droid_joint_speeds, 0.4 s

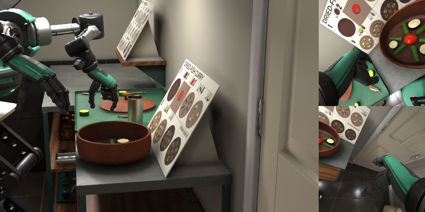R joints 73 128 -52 136 103 -55 17, 340 -400 247, 1 0 -100, 100 0 1, 96, tips 15 -12 123, 21 106 124, 4 106 125, -13 107 122, -28 104 102. L joints 102 38 -96 129 63 -97 95, 392 74 118, -16 13 -98, -98 -14 14, 33, tips 15 -14 124, 15 -80 125, 6 -43 74, -10 -40 66, -21 -39 60. Torso joints 239. Base. Camera 736 -1566 582, -9 96 -27, 100 9 0

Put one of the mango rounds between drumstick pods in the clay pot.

[0.00, 0.00, -0.01, 0.00, 0.00, 0.01, 0.00, 0.00, 0.000, 0.000, 0.000, 0.000, 0.000, 0.000, 0.000, 0.000, 0.000, 0.000, 0.000, 0.000, 0.000, 0.000, 0.000, -0.02, 0.63, -0.22, 0.29, -0.32, 0.21, -0.42, 0.66, 0.000, 0.000, 0.000, 0.000, 0.000, 0.000, 0.000, 0.000, 0.000, 0.000, 0.000, 0.000, 0.000, 0.000, 0.000, 0.002, 0.000, 0.000, 0.000]
